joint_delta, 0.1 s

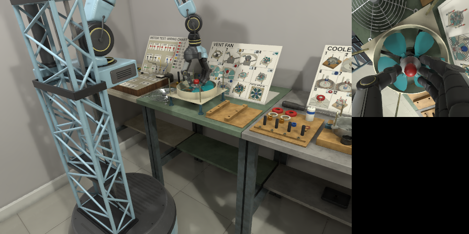R joints 11 28 -25 133 30 24 -25, 452 -245 931, 0 0 -100, 82 -57 -1, 42, tips 0 -33 176, 30 31 178, 0 32 178, -30 31 178. Torso joints 555. Camera -541 -923 1322, 68 58 -45, 61 -79 -8

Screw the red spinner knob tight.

R514497515499479498454499t500500500i500500500m500500500r500500500
